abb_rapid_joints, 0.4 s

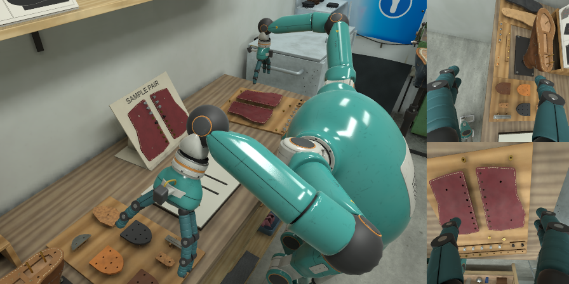R joints 11 125 4 90 -56 78 -82, 446 -500 968, 0 1 -100, -5 -100 -1, 126, tips 0 -75 146, 12 74 147, -12 74 147. L joints 117 147 -62 119 -94 104 -5, 244 625 1129, 19 54 -82, 98 -7 19, 126, tips 0 75 145, 12 -74 147, -12 -74 147. Torso joints 393. Base. Camera -18 894 1611, 37 -72 -58, -89 -46 0
T_ROB_R: MoveAbsJ [10.9,124.9,3.7,89.6,-56.0,78.3,-82.3], vmax, fine, tool0;
T_ROB_R: g_MoveTo 126.1;
T_ROB_R: Set_thumb [0.0,-74.9,145.6];
T_ROB_R: Set_index [11.5,73.7,146.7];
T_ROB_R: Set_middle [-11.5,73.6,146.7];
T_ROB_L: MoveAbsJ [116.8,146.6,-62.5,119.3,-93.9,103.8,-5.3], vmax, fine, tool0;
T_ROB_L: g_MoveTo 126.1;
T_ROB_L: Set_thumb [0.0,75.1,145.4];
T_ROB_L: Set_index [11.5,-74.1,146.5];
T_ROB_L: Set_middle [-11.5,-74.1,146.5];
Set_torso [393.3];
Set_base [0.0,0.0,0.0];

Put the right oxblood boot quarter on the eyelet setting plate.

T_ROB_R: MoveAbsJ [8.9,123.1,3.6,89.2,-58.3,76.5,-94.7], vmax, fine, tool0;
T_ROB_R: Set_index [11.5,73.6,146.8];
T_ROB_L: MoveAbsJ [116.8,146.6,-62.4,119.2,-93.9,103.9,-5.3], vmax, fine, tool0;
Set_base [-0.2,0.1,0.0];
